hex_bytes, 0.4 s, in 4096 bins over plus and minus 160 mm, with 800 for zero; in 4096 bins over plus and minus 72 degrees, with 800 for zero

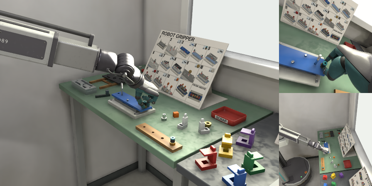R 22 480 1052, -10 97 20, 90 0 43, 0, tips 8 38 119, 16 62 122, 7 33 71, -8 28 64, -17 31 56. Base. Camera 529, 0 38 93, 100 0 0

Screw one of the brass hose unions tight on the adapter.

8048057FF7E680186EFFF8157FC802800800800800800800800800800800800800800800800
